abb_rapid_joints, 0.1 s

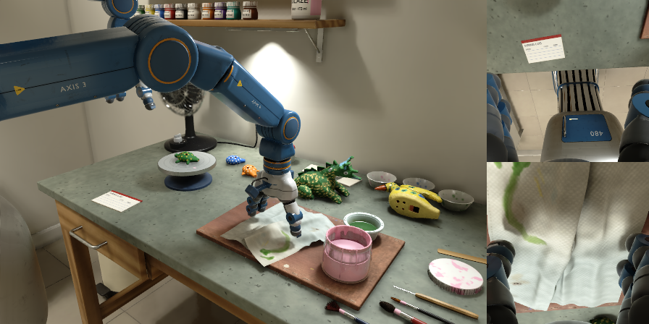R joints 14 69 -9 54 -13 52 -88, 604 -325 57, 0 1 -100, 18 98 1, 102, tips 0 -62 119, 15 63 119, -15 62 119. L joints -29 41 -16 86 -10 60 112, 514 50 298, 0 0 -100, 0 -100 0, 115, tips 0 72 116, 15 -71 117, -15 -71 117. Torso joints 253. Camera -23 -741 491, 72 59 -37, 63 -78 -1
T_ROB_R: MoveAbsJ [13.6,69.3,-8.9,54.2,-13.3,51.6,-88.3], vmax, fine, tool0;
T_ROB_R: g_MoveTo 101.8;
T_ROB_R: Set_thumb [0.0,-61.9,118.7];
T_ROB_R: Set_index [15.3,62.6,119.5];
T_ROB_R: Set_middle [-15.4,62.3,119.3];
T_ROB_L: MoveAbsJ [-29.0,40.9,-15.9,86.4,-10.3,60.0,111.9], vmax, fine, tool0;
T_ROB_L: g_MoveTo 114.6;
T_ROB_L: Set_thumb [0.0,72.0,115.6];
T_ROB_L: Set_index [15.2,-70.7,117.3];
T_ROB_L: Set_middle [-15.2,-70.7,117.3];
Set_torso [252.7];

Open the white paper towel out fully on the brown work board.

T_ROB_R: MoveAbsJ [13.7,68.6,-8.8,55.7,-13.6,50.8,-89.1], vmax, fine, tool0;
T_ROB_R: g_MoveTo 105.1;
T_ROB_R: Set_thumb [0.0,-63.6,116.1];
T_ROB_R: Set_index [15.3,62.8,117.9];
T_ROB_R: Set_middle [-15.4,62.5,117.7];
